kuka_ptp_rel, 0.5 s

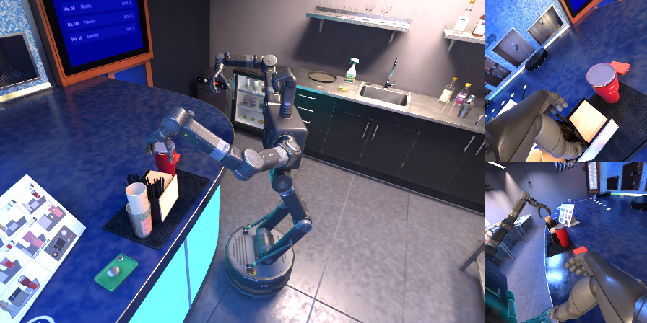R joints 5 124 -7 92 3 84 156, 307 -338 298, -45 62 -64, 81 58 -1, 81, tips 15 -1 125, 21 95 125, 3 95 126, -13 95 122, -28 95 107. L joints 113 46 -76 56 100 -89 -19, 561 347 294, -1 0 -100, -83 56 1, 75, tips 15 -2 124, 21 -92 125, 4 -92 125, -12 -92 121, -28 -93 108. Torso joints 395. Base. Camera 357 1274 948, -10 -80 -59, -99 8 7

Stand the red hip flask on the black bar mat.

R: PTP_REL {A1 0.48, A2 -0.31, A3 -0.50, A4 -0.20, A5 -0.19, A6 0.40, A7 -0.13}
R: GRIP(80.5)
L: PTP_REL {A1 0.18, A2 0.06, A3 -0.02, A4 0.77, A5 -0.08, A6 -0.01, A7 0.66}
L: GRIP(75.3)
SET_base({forward 22.4, left 73.6, turn_left 14.31})
